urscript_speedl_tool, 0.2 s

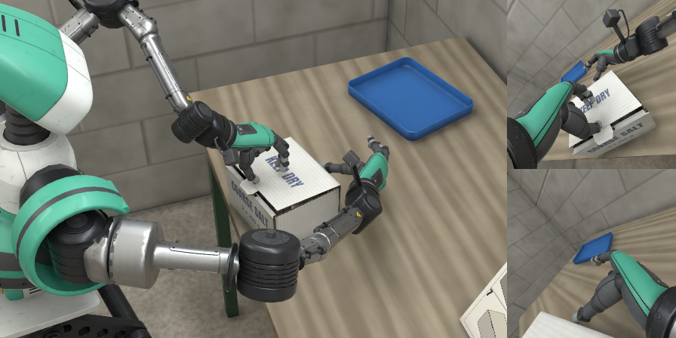R 138 1149 1340, -46 30 83, 86 -5 50, 96, tips 16 -19 120, 24 106 124, 6 106 125, -10 41 66, -21 39 59. L -34 1112 1253, 15 99 8, -86 17 -48, 42, tips 15 -22 124, 24 -79 125, 6 -80 126, -10 -40 66, -22 -39 60. Base. Camera 1253, -4 66 75, 100 5 0

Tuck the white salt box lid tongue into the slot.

speedl(in_tool([0.000, 0.000, 0.000, 0.00, 0.00, 0.00]), a=5) # right
rq_move(0) # right
set_thumb([0.000, 0.012, 0.004]) # right
set_index([0.000, 0.000, 0.000]) # right
set_middle([0.000, 0.000, 0.000]) # right
set_ring([0.000, 0.000, 0.000]) # right
set_little([0.000, 0.000, 0.000]) # right
speedl(in_tool([0.000, 0.000, 0.000, 0.00, 0.00, 0.00]), a=5) # left
rq_move(120) # left
set_thumb([0.002, 0.022, -0.003]) # left
set_index([0.000, 0.000, 0.000]) # left
set_middle([0.000, 0.000, 0.000]) # left
set_ring([0.000, 0.000, 0.000]) # left
set_little([0.000, 0.000, 0.000]) # left
set_base([0.000, 0.000, 0.00])
